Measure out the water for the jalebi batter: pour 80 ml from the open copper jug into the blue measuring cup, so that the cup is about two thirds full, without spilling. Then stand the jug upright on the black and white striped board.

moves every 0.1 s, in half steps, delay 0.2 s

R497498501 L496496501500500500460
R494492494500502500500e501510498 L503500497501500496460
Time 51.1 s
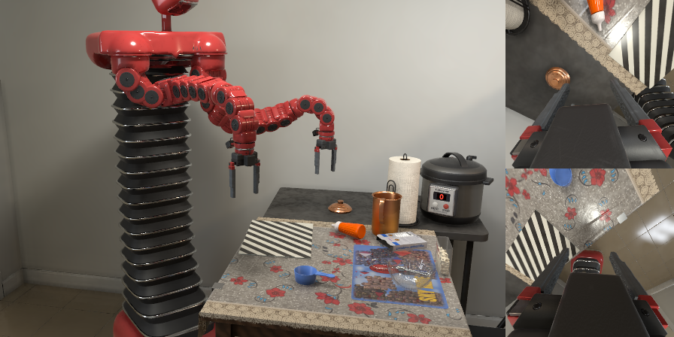C515 R494634666500600500417500445080e464549702 L579647795500600500417500445080e530585802

R489486482498504499500e497522495 L515506492503502492460e504516495
R482476458497508497500e491532484 L534516480504504482462e509534492
R477466435495512496500e484524467 L554522465505506474500e505540480
R468454413493516496500 L573524447504508463500e498544468
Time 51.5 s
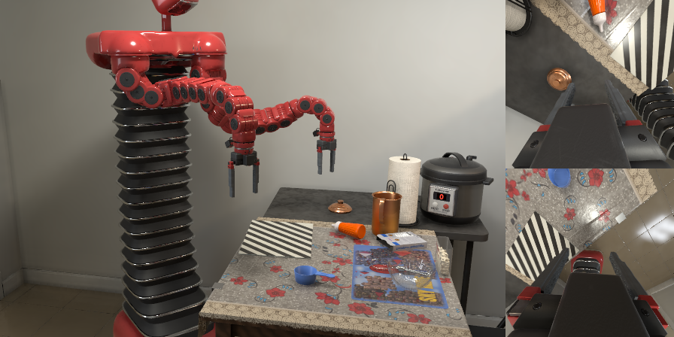C515 R493633664500600500416500446080e463550702 L580648794502600501417502445050e531585802

R457446397491518495500 L581524430501510458500
R447440389489520494500 L583514418497510453500
R440438389490520492500 L579504409493510451500
R435436392489522494500 L572490404488510449500
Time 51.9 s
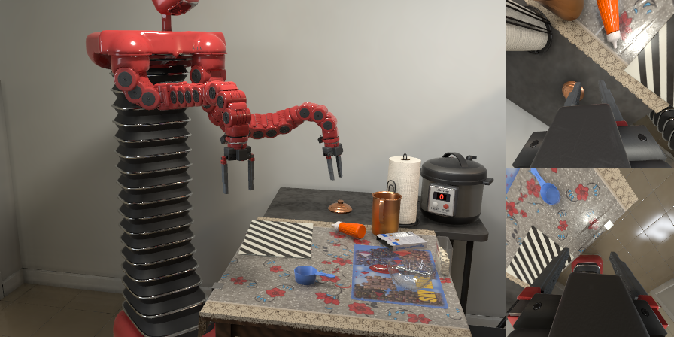C515 R489626649502600496412500453080e460552695 L592652785520598503416519449034e531591798

R433432393489522494500e452470425 L564476397485510451500
R428432395489522494500 L555466394481508451500
R423432396489522494500 L546454395478508452500
R418430400489522494500e441470436 L540444401473506455500
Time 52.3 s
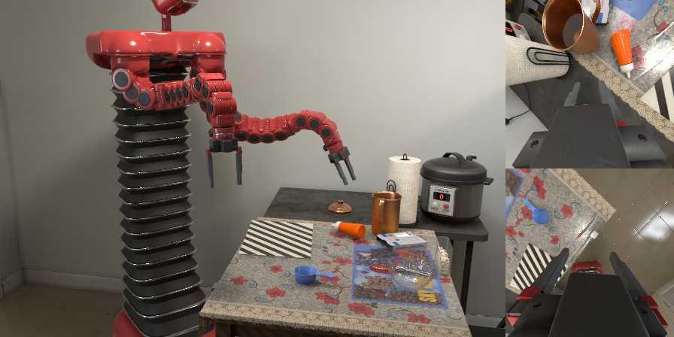C515 R479616632504599490407500464080e453547684 L604651770545589496421537452034e528598793

R413432407489520494500e438470439 L532432405471506454500
R407434414489520496500e438468445 L526422412469506456500
R405436419491520497500e434470444 L517416417468504458500
R402434421491520497500e430464445 L512408426467502461500
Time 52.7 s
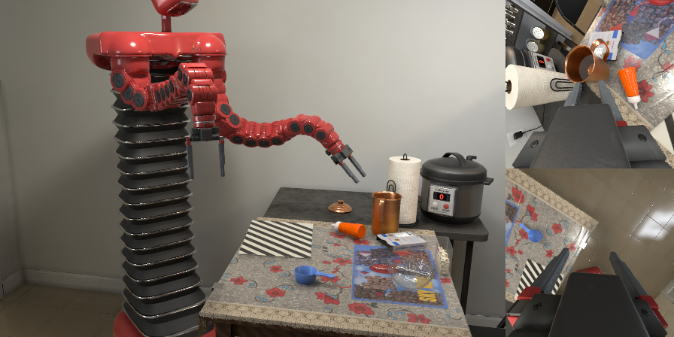C515 R466605615506598483403502476080e444542674 L611643754565574483430549448034e525602791

R399434424489520496500e429460449 L510398432467502461500
R395434429489520496500e427462454 L505396442466502463500
R391434434489520496500e426460462 L501400458467500466500
R387434441488520498500e424468462 L498414470472500471500
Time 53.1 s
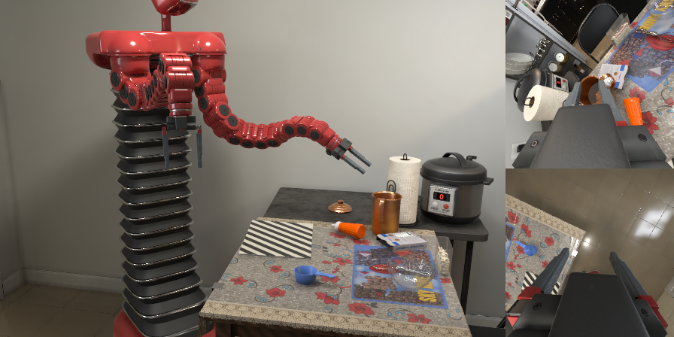C515 R452596604505597478401502485080e433537665 L614630743577557472439553441034e522604791

R385434446490520499500e422460467 L496430480478500478500
R381434451490520499500e421464471 L496454488486500485500
R380434455490520499500e423456478
R376434460488520498500e424456481
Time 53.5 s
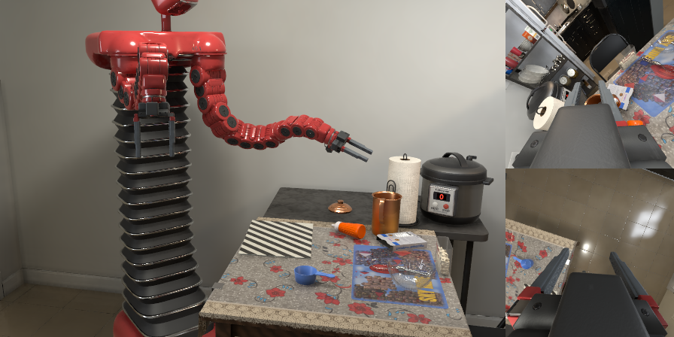C515 R432584592503595470400503498080e420532659 L614615736586537464449552432034e520606792

R377434465487520500500e425458483
R380438474489520501500e428466488
R386444481491518501500e435468493
R403452486492516499500
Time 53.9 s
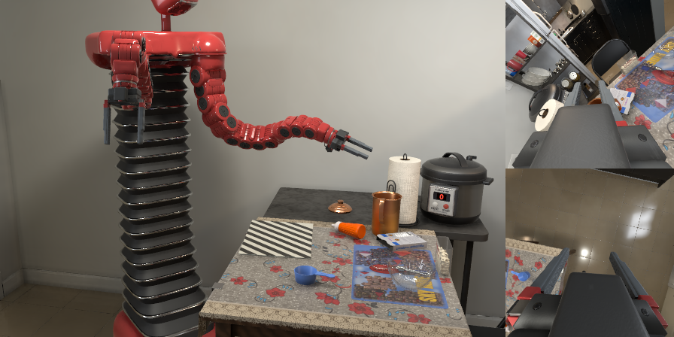C515 R413573585500593464400503509080e408526656 L614613736587534464450552431034e519606792

R427462490494512500500
R453474495
hold
hold
